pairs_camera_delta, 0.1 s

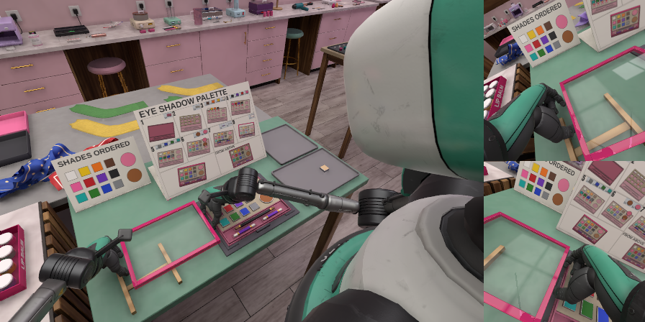R -100 169 763, -21 85 49, -56 -51 65, 28, tips 15 16 125, 15 76 126, 6 43 74, -10 40 66, -22 39 59. L -311 265 659, 23 67 71, 56 50 -66, 27, tips 15 -18 125, 15 -76 125, 6 -44 74, -10 -40 66, -22 -39 59. Base. Camera 658, 3 -75 -66

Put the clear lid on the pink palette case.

R: position x=-3 y=+1 z=-2 rotation rx=+0.0 ry=-0.1 rz=+0.0 grip=-1 thumb thumb_x=+0 thumb_y=+1 thumb_z=+0 index index_x=+0 index_y=+0 index_z=+0 middle middle_x=+0 middle_y=+0 middle_z=+0 ring ring_x=+0 ring_y=+0 ring_z=+0 little little_x=+0 little_y=+0 little_z=+0 | L: position x=+3 y=-2 z=+2 grip=-1 thumb thumb_x=+0 thumb_y=+0 thumb_z=+0 index index_x=+0 index_y=+0 index_z=+0 middle middle_x=+0 middle_y=+0 middle_z=+0 ring ring_x=+0 ring_y=+0 ring_z=+0 little little_x=+0 little_y=+0 little_z=+0 | base forward=+0 left=+0 turn_left=+0.0
